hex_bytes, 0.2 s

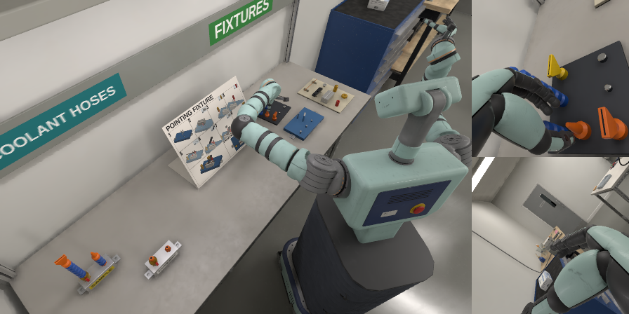R 730 466 1015, -27 -17 95, 96 8 28, 81, tips 13 -10 103, 18 89 104, 3 90 105. L 164 910 1055, 0 100 0, -3 0 -100, 31, tips 13 -17 105, 20 -61 105, 5 -61 105. Base. Camera 982, 0 78 63, 100 0 0

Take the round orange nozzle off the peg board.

8008008008008008000008008008008008008008008008007FC8008348008008009C4800800800800800800800800800800800800
